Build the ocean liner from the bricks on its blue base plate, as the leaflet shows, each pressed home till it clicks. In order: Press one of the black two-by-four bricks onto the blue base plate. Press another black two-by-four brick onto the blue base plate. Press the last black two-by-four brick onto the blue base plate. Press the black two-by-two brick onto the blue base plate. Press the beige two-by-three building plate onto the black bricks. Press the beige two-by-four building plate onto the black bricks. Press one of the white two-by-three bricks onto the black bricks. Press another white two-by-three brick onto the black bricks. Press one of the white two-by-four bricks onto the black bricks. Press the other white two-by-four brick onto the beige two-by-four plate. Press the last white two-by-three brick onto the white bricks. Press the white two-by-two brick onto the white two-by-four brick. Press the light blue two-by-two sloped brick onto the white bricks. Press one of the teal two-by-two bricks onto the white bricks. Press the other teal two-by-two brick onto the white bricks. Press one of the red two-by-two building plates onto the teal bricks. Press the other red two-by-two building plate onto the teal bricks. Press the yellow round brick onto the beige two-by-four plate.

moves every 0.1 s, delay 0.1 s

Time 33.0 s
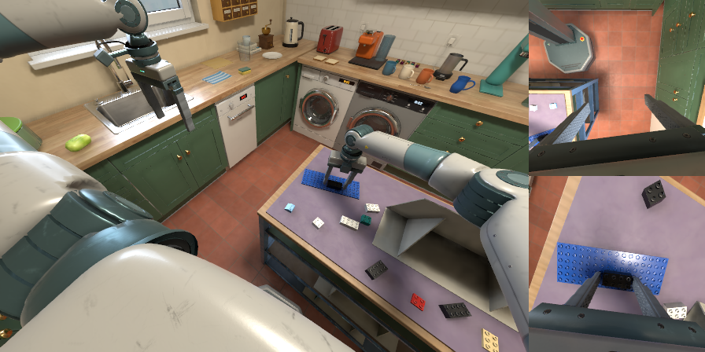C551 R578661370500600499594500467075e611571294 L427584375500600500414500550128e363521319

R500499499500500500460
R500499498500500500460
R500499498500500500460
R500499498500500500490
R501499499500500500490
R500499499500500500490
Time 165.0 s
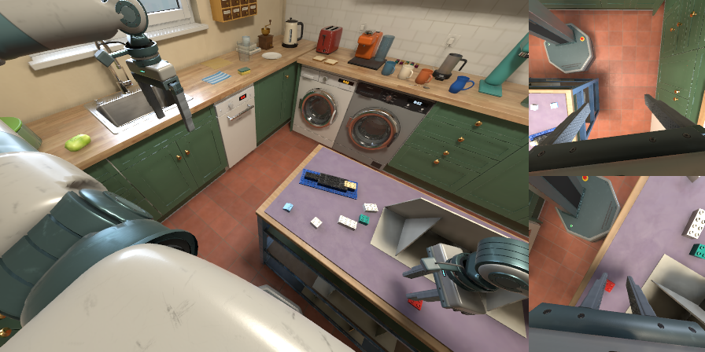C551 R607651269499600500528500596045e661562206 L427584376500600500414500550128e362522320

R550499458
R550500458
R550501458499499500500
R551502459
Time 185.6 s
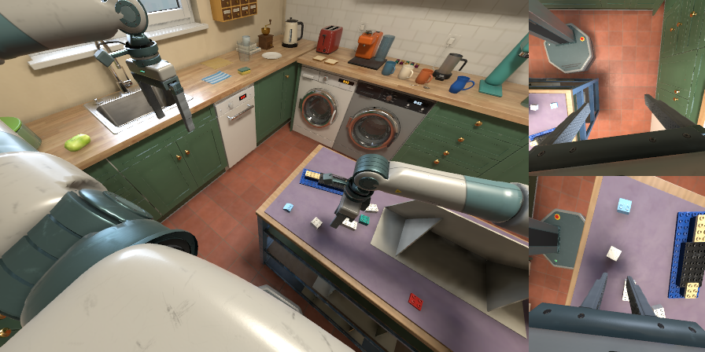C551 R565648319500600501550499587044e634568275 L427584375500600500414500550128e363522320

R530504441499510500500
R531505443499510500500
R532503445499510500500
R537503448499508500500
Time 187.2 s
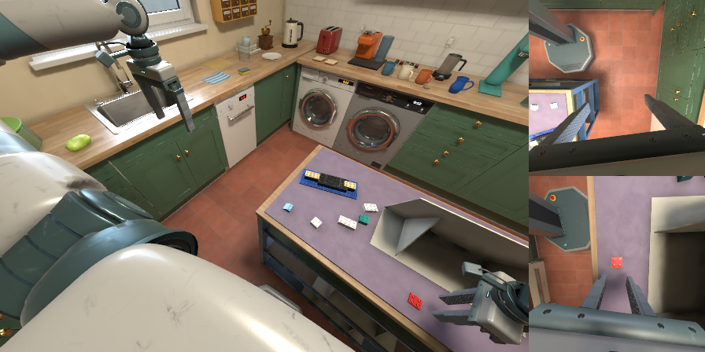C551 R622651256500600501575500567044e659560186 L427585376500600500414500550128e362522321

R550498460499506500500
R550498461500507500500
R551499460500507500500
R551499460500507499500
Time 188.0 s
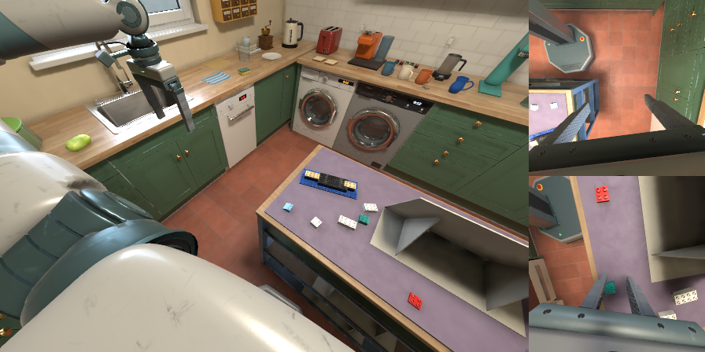C551 R657650230500600500584500554044e647553152 L427584376500600500414500550128e363522321

R551499468500518499500
R552499470500521499500e495501492 Le501499502
R553499471499522499500
R552498473499523499500
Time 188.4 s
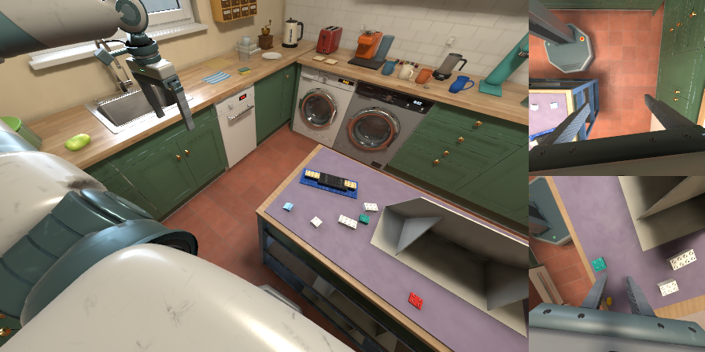C551 R674650219499600500593500536044e643552147 L427584376500600500414500550128e363522321

R550499476500523499500
R545498486500523499500
R539497496500522499500
R533497505500522499500
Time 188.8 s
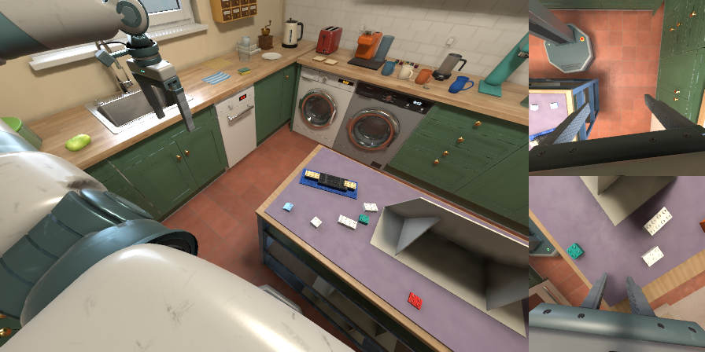C551 R691650212499600500600501509044e644552148 L427584376500600500414500550128e362522321

R531497509500523499500
R530496511500523499500
R531496512499523499500
R528496513499523500500
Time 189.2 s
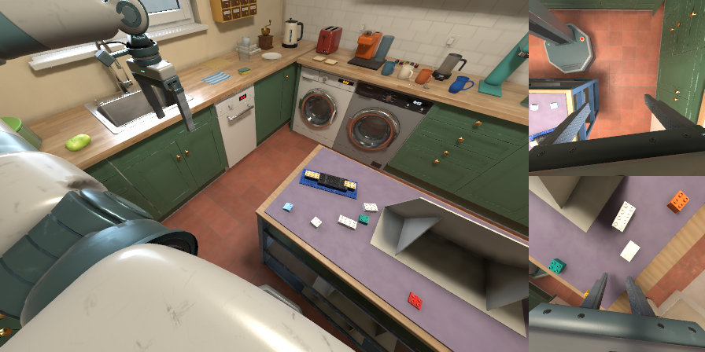C551 R702649215500600500598500482044e648553155 L427584376500600500414500550128e362522321

R525499517500523500500
R515504526500522499500
R506508533500522499500
R499509532500518499500
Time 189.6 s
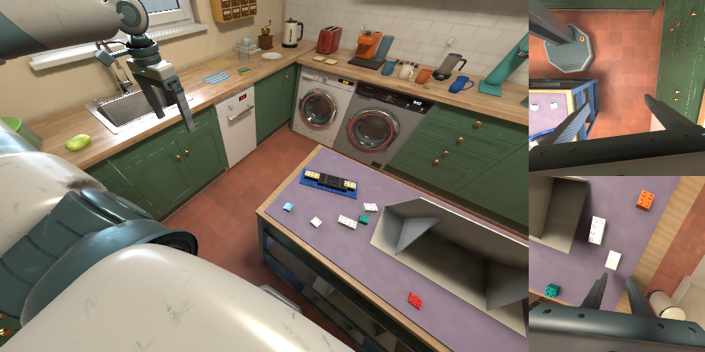C551 R710650222499600500590501457044e652555164 L427584376500600500414500550128e362522321

R498506524500514499500
R498503514500508499500
hold
hold
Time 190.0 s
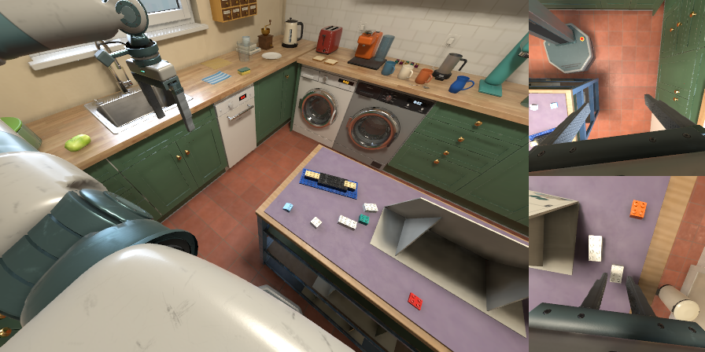C551 R710652230500600500582500443044e655556171 L427584376500600500414500550128e362522321

hold
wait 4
R498499500
hold
hold
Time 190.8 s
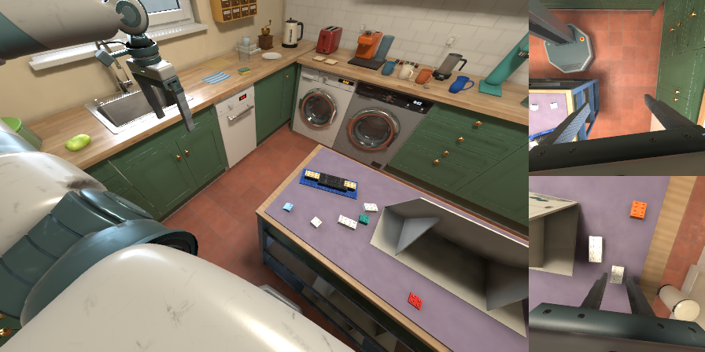C551 R709652230500600500582500443044e655557171 L427584376500600500414500550128e362522321

hold
R500504498
R501510498
R501517498501500501500
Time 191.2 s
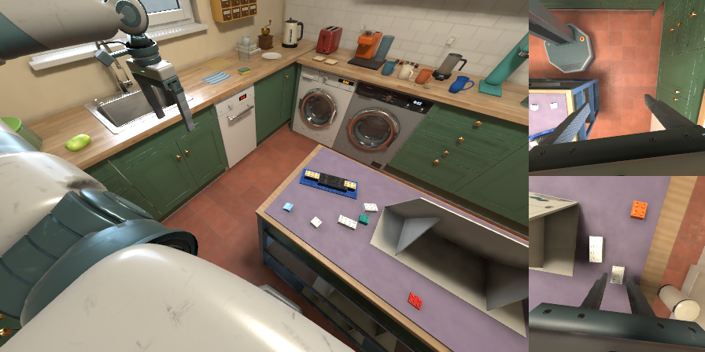C551 R709653230500600500582500443044e655557171 L427584376500600500414500550128e362522321

R501520499
R500519499e503503509
R499516499
R499510500
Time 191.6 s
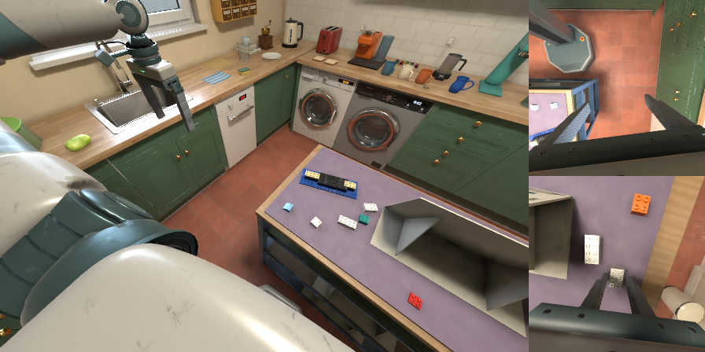C551 R710660230499600501582501443044e656558174 L427584376500600500414500550128e362522321

R499505499
R499502499
hold
hold
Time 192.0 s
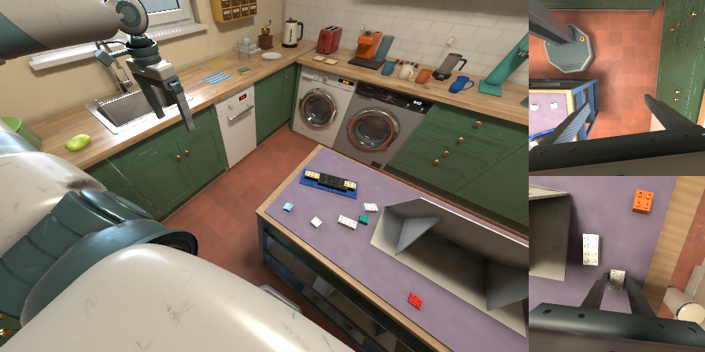C551 R710662230499600501582501443044e656558175 L427584376500600500414500550128e362522321

hold
R499499499500500500460
R499499499500500500460
R499499499500500500460
R499499499500500499490
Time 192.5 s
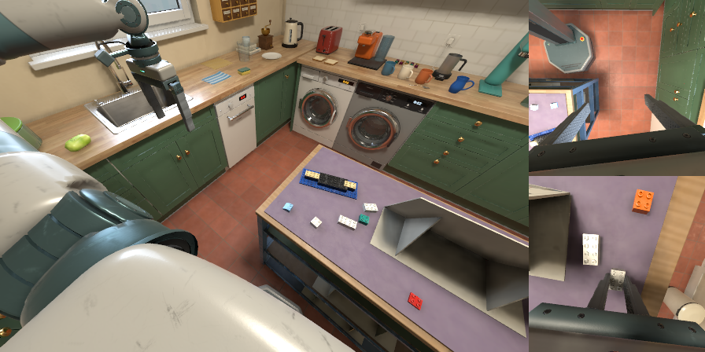C551 R710662230499600501582501443031e656559175 L427584376500600500414500550128e362522321

R499499499500500499490
R499499500500500500490
hold
hold
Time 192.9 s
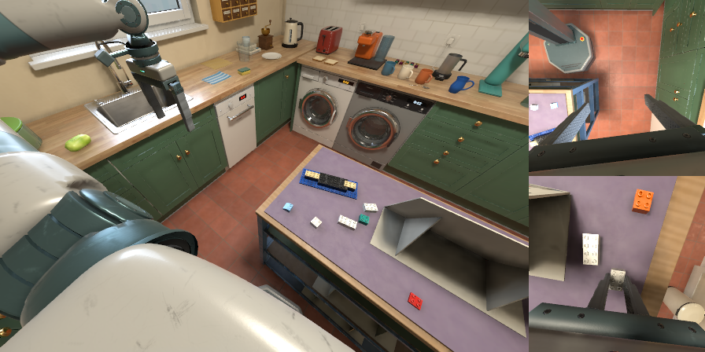C551 R710662230500600501582501443030e656558175 L427584376500600500414500550128e362522321

R500499499
hold
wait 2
R499487499
R499476498500499500500
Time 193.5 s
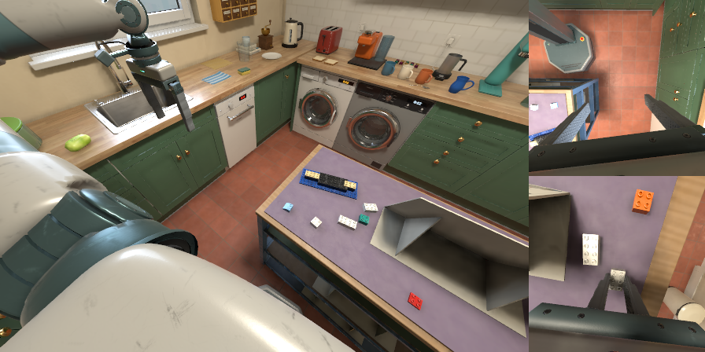C551 R710662230499600501582501443030e656559175 L427584376500600500414500550128e362522321

R499467491500495499500
R499468481500489500500
R499473470500484500500
R498480464499480500500
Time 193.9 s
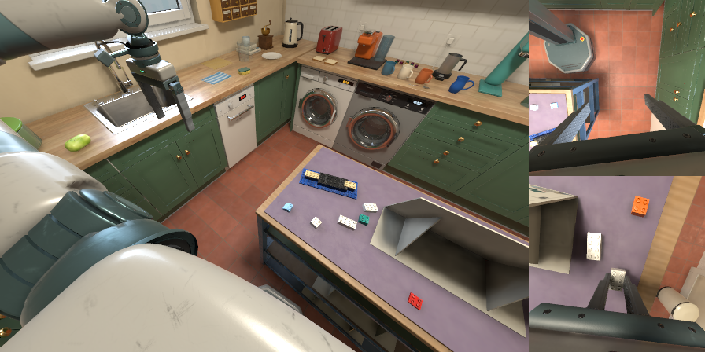C551 R710654228500600501585500447030e655556170 L427584376500600500414500550128e362522321

R490488468499478500500
R480494477500477500500
R471499484500477500500
R467501487500477500500
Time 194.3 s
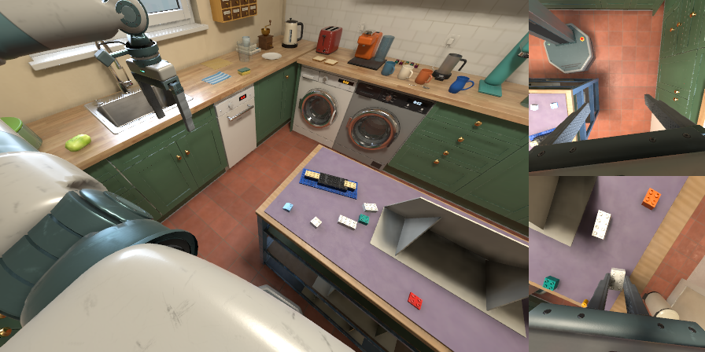C551 R707649218500600500595500470030e650554160 L427584376500600500414500550128e362522321

R466500488500477500500
R466499488500477501500
R464499493500477501500
R461499499500477501500
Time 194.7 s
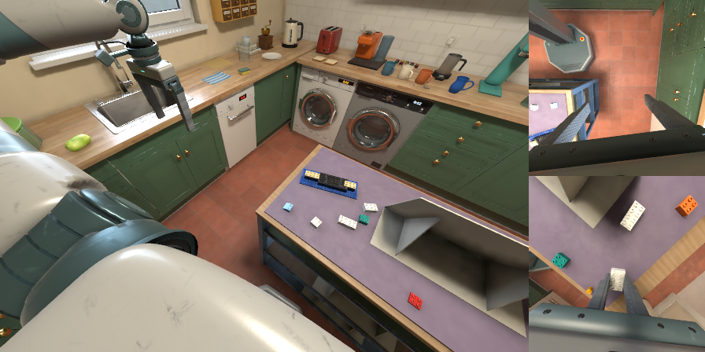C551 R696649213501600500600499497030e646553151 L427584376500600500414500550128e362522321

R456499510500477501500e492500488
R452499517500478501500
R448500523500477501500
R447501525500478501500
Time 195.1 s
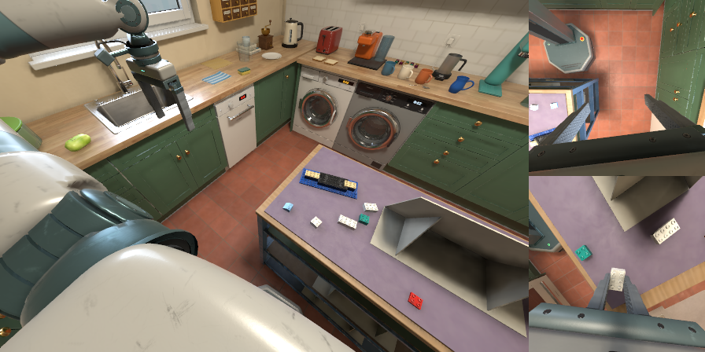C551 R683648215500600500597500524030e643551146 L427584376500600500414500550128e363522321

R446500528500479501500
R447499531500481500500
R447498535500485500500
R448498537501489501500
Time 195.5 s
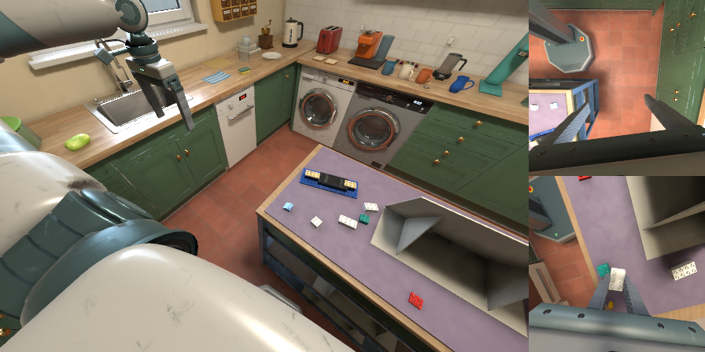C551 R665648225501600500588500547030e644551148 L427583376500600500414500550128e363522321

R449499539501492501500
R450500539500493501500e519506537
R449500539500493501500
R449499539500493501500e521507547
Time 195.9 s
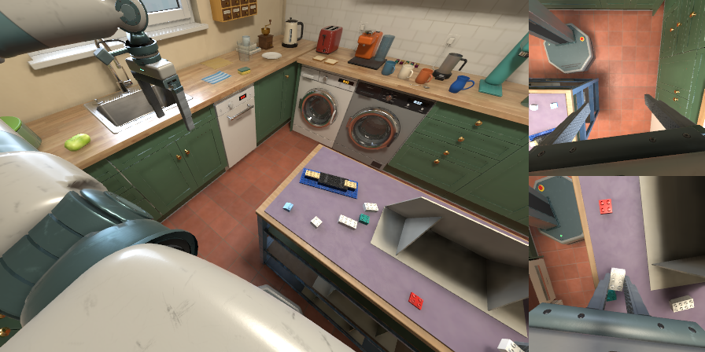C551 R647648237500600500582500557030e649554157 L427584376500600500414500550128e363522321

R448499539500493500500
R448499540501493500500e519508559
R448499540501493500500
R449499540500494501500
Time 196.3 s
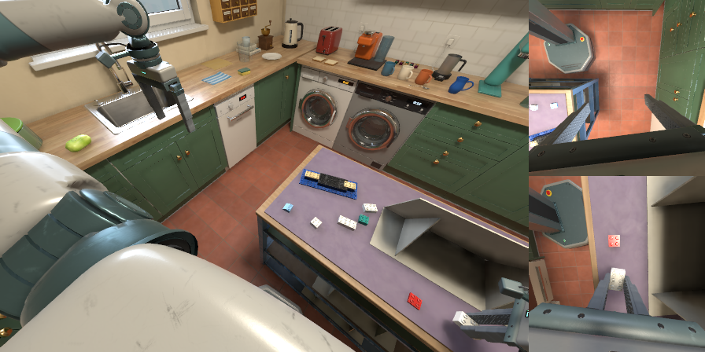C551 R630650251500600500577500564030e656558175 L427585376500600500414500550128e362523321

R449499540500495501500e511510573
R448499540500495501500
R449499540500495500500
R449498539501495500500
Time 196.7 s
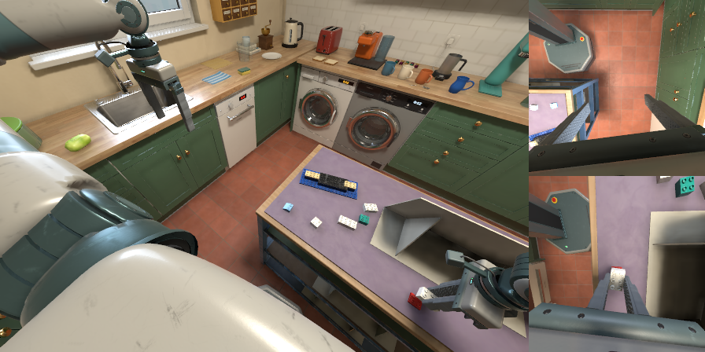C551 R612649265500600500572500569030e660561199 L427584376500600500414500550128e362522321

R449498539501495500500e492510578
R449498539501495500500
R449498540500494501500
R450500540500494501500
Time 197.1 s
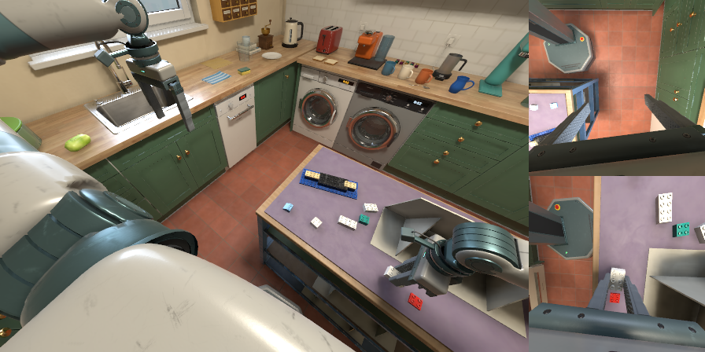C551 R595649279501600500568500573030e658565225 L427585376500600500414500550128e362522320

R454499542500494501500e475507570
R459498544501493500500
R465497548501492500500
R468496552501491500500
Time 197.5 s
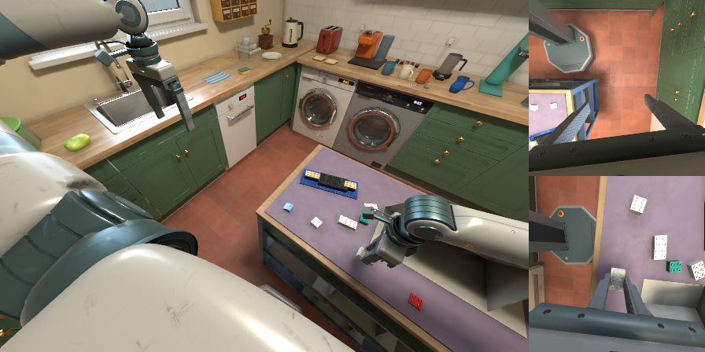C551 R579648293500600499563501578030e650567250 L427584376500600500414500550128e363522320

R468496554501490501500
R469496556501490501500e466496550
R478495556501491500500
R490495558501492500500
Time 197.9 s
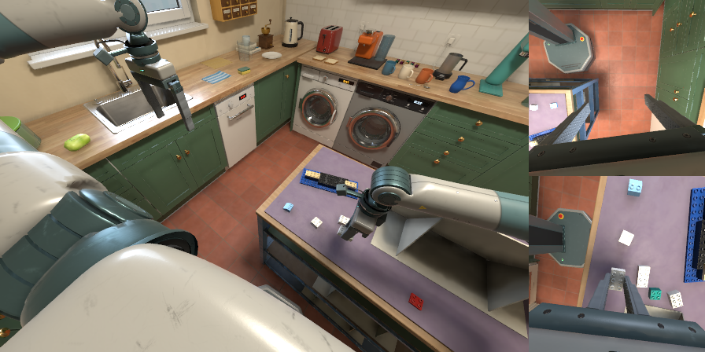C551 R568647311500600499554501584030e640567268 L427584375500600500414500550128e363522320

R504496558501493500500
R514496559501493501500
R520496559501493500500
R522495559501494500500
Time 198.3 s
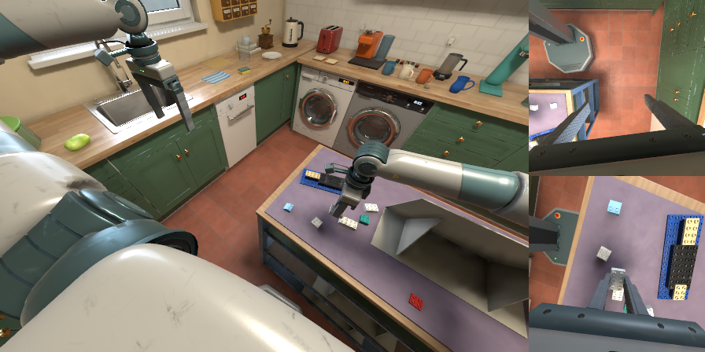C551 R567646331500600499546501589030e632565278 L427584375500600500414500550128e363522320

R521494559501494500500
R521494559501494500500
R521494559501494500500
R522497558501495500500
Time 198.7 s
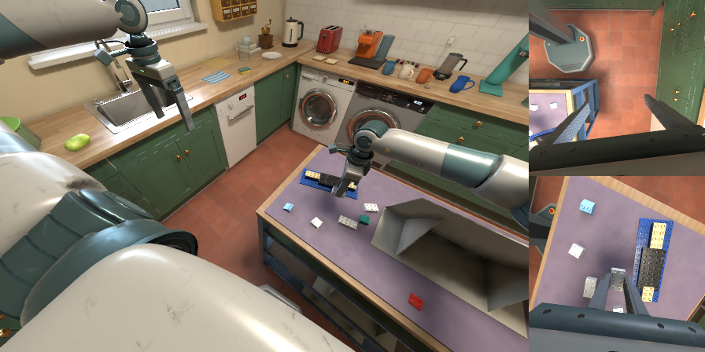C551 R574645352499600498539502592030e624564285 L427584375500600500414500550128e363522320

R523504556
R522514550501498499500
R516521533
R509524516
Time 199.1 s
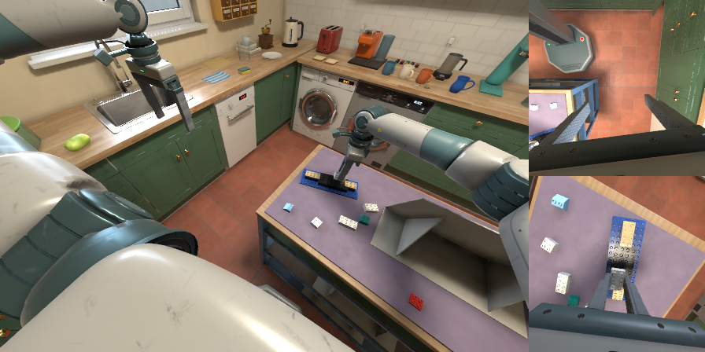C551 R581646372498600498534503594030e612565294 L427584375500600500414500550128e363522320

R504517503
R503509499
hold
hold
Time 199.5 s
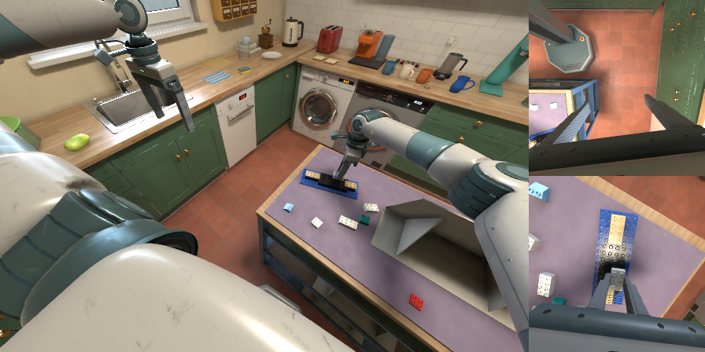C551 R583652376500600499534501594030e608569296 L427584375500600500414500550128e363522319

hold
hold
R500499498
hold
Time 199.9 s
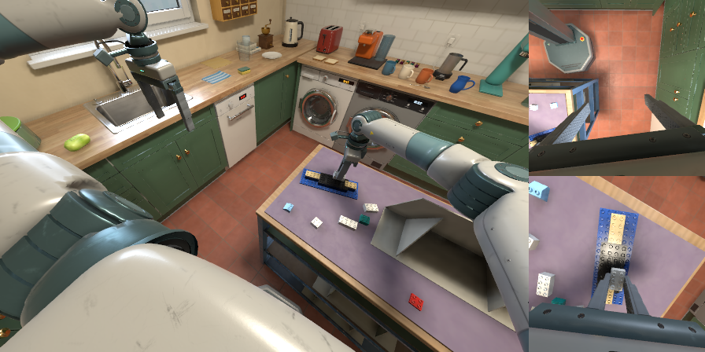C551 R583653376500600499534501594030e608569296 L427584375500600500414500550128e363522319

hold
R501499497
hold
R501499497
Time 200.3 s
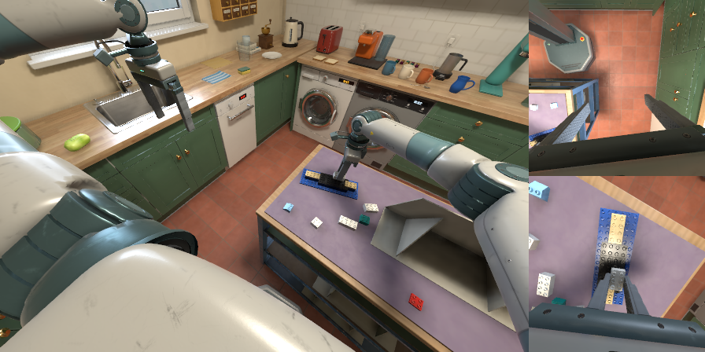C551 R583653376500600499534501594030e608569296 L427584375500600500414500550128e363522320

hold
hold
hold
R503499497
R505500497501501500500
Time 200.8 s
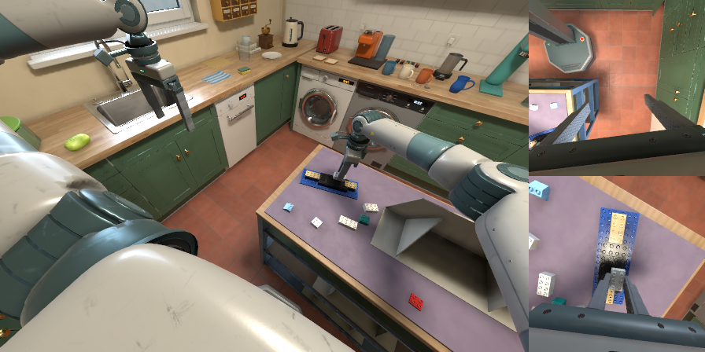C551 R583653376500600499534501594030e608569296 L427584375500600500414500550128e363522320

R506502496
R504503496
R502502497500500500500
R501501498
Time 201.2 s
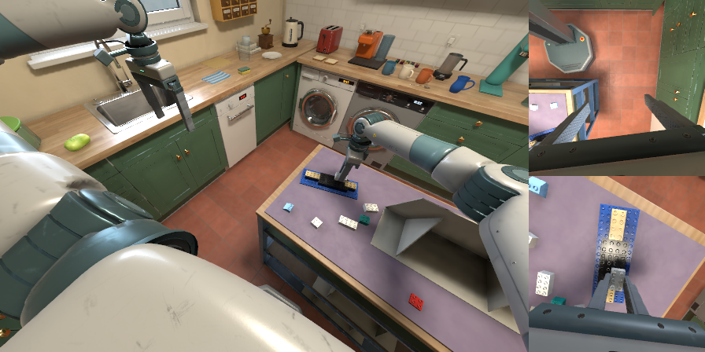C551 R585654375500600499535501594030e610569295 L427584375500600500414500550128e363522320

R500500499
hold
hold
hold
